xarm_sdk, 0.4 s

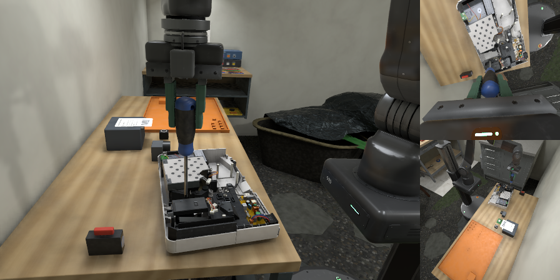R 577 122 235, -1 0 -100, -99 10 1, 33. Camera 566 523 379, -7 -91 -41, -100 6 5
arm.set_servo_cartesian([577.1, 122.5, 235.0, 179.5, -0.3, -95.7])
arm.set_gripper_position(255)

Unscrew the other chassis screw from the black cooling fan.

arm.set_servo_cartesian([576.6, 123.4, 228.9, 179.4, -0.3, -95.6])
arm.set_gripper_position(3)
